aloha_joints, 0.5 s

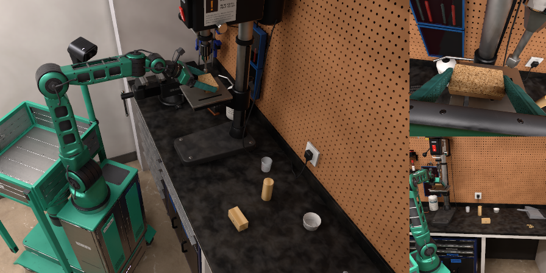R joints 7 -10 56 106 2 22 10, 652 437 380, 63 57 -53, 67 -74 0, 113. Camera 1186 -859 1329, -29 68 -68, 92 39 -1
[0.115, -0.178, 0.979, 1.851, 0.031, 0.384, 0.166, 0.89]

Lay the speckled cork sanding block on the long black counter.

[0.107, -0.198, 0.950, 1.827, 0.002, 0.420, 0.175, 0.75]
